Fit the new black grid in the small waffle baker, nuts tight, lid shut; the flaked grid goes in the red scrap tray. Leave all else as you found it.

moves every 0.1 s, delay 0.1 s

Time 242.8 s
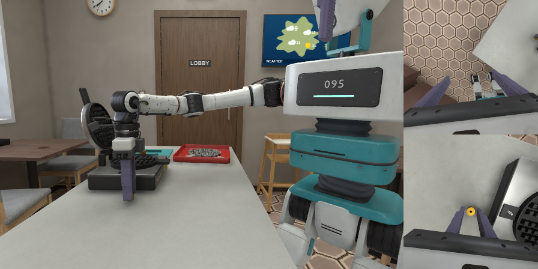C509 R447571403500600499491501600038e490507465 L554481320500600500434500575128e621446320

hold
hold
R500500500500500500462
hold
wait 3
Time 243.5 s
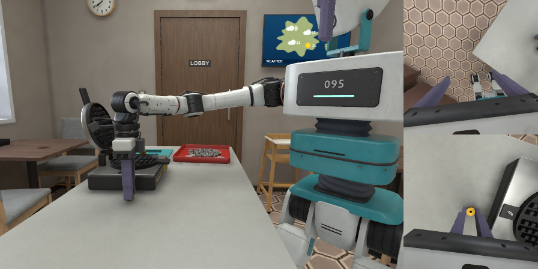C509 R447572403500600499491501600026e490507465 L554481320500600500434500575128e621446320

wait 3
R500496500500498500500
R500492499500496500500
R500488499500495500500
R501486500500495500500
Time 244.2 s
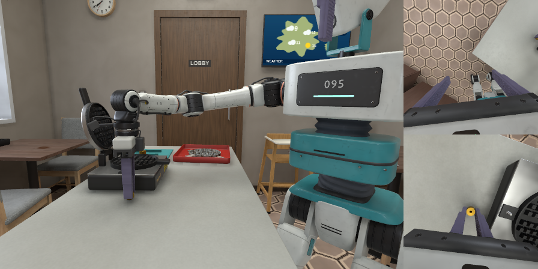C509 R447569403500600499487501599026e490506465 L554481320500600500434500575128e621446320

R500485501500495500500
R499484501500495500500
R499482501500495500500
R499480501501495500500
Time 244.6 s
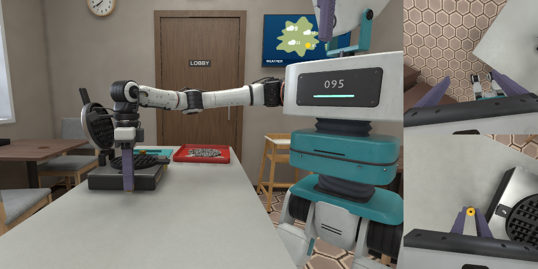C509 R447562403500600499479501598026e490503465 L554481320500600500434500575128e621446320

R499480502501495499500
R499482503500495499500
R498483505500495500500
R496485508500495500500
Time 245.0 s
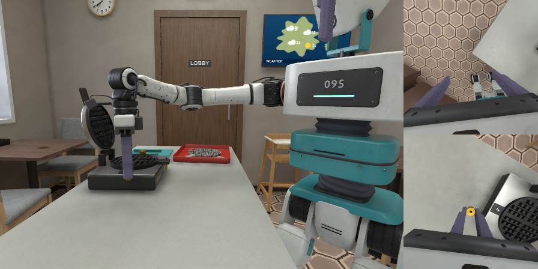C509 R446554404501600500472501596026e489499465 L554481320500600500434500575128e621446320

R495488512500495500500
R493490516500496500500
R493492517500495500500
R492494516500495500500
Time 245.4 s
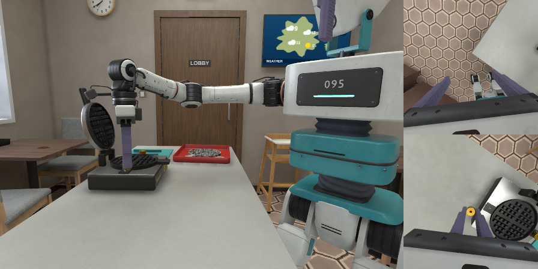C509 R444549410501600500465501594026e489497469 L554481320500600500434500575128e621446320

R491496517500495500500
R491499518500495500500
R491501518500495501500
R492502516500496501500
